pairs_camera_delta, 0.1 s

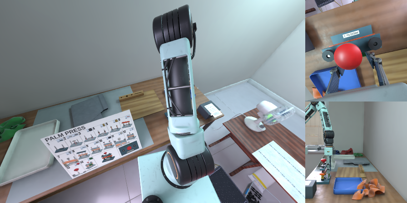R 184 30 806, 0 63 77, -92 30 -25, 69. Base. Camera 736, 0 -63 -78

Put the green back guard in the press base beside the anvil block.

position x=+0 y=+0 z=+1 rotation rx=+0.0 ry=+0.0 rz=+0.0 grip=-10
